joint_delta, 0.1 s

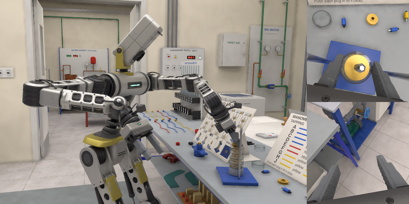R joints 70 91 -81 128 48 -48 -126, 453 -360 187, 72 1 -69, 1 -100 0, 65. L joints 93 -1 -106 55 -111 77 90, 623 31 156, 47 25 -85, 48 -88 0, 50. Torso joints 405. Base. Camera 921 -1100 476, -53 84 -13, 84 54 1

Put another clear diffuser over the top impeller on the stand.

L503503500516499506511506 B500500500
